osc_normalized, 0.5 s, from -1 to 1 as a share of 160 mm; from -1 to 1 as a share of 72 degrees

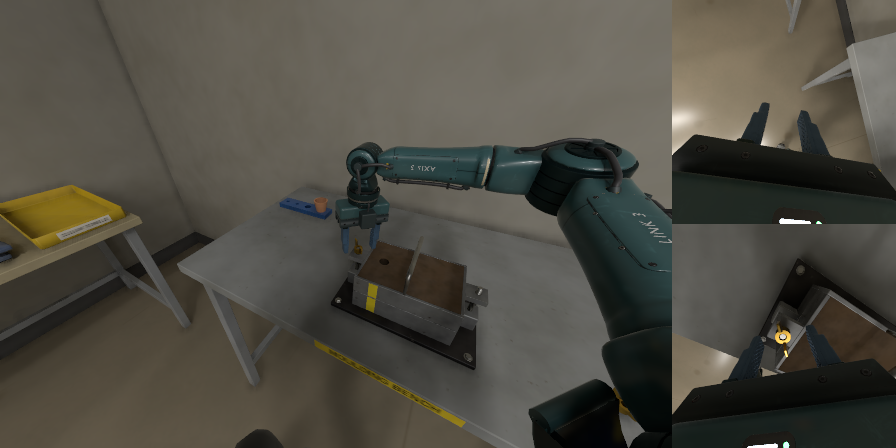R 512 -203 133, 0 0 -100, -4 -100 0, 60. L 402 423 244, 42 12 -90, 29 -96 1, 41. Base. Camera 115 -25 478, 80 -24 -55, -28 -96 0

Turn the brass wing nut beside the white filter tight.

[-0.061, 0.107, 0.002, 0.000, 0.000, 0.021, -0.09, 0.000, 0.000, 0.000, 0.000, 0.000, 0.000, 0.26, 0.000, 0.000, 0.000]
